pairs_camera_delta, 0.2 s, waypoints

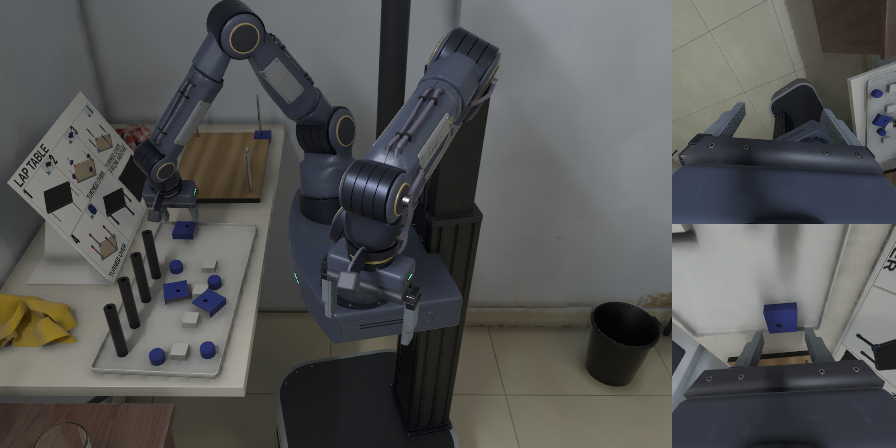R -365 -19 1486, 2 50 87, -100 -2 3, 59. L 47 140 913, 0 81 59, -89 -27 36, 110. Base. Camera 918, 0 -81 -59

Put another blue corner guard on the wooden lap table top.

R: position x=+2 y=+12 z=+10 grip=+1 | L: position x=+0 y=+0 z=+0 | base forward=+0 left=+0 turn_left=+0.0
